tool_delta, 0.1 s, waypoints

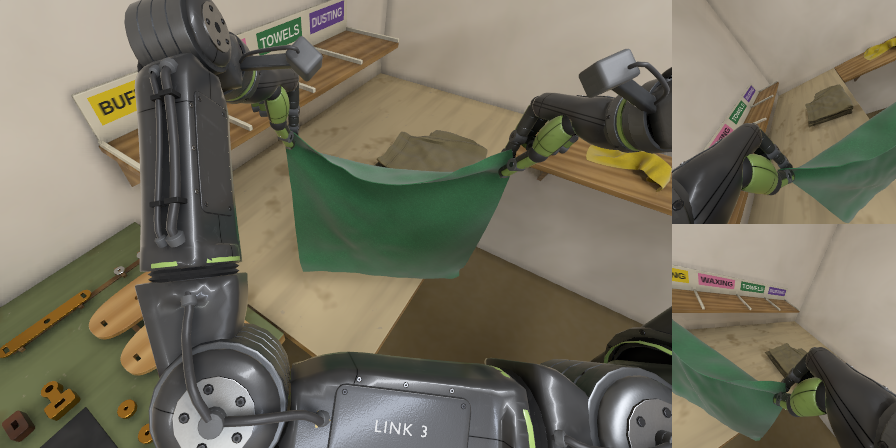R 233 273 366, -31 94 17, 1 -17 98, 0, tips 15 39 126, 17 51 125, 6 45 63, -10 43 56, -22 42 51. L -66 270 431, 12 98 15, -26 17 -95, 0, tips 14 -38 125, 17 -49 125, 6 -45 63, -10 -43 56, -22 -42 51. Base. Camera 664, 0 73 68, 100 0 0

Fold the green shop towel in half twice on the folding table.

R502499500500499500500t501516494i502487495m500500500r500500500l500500500 L498502500500500500500t502483494i502512495m500500501r499500499l500500500 B492519481
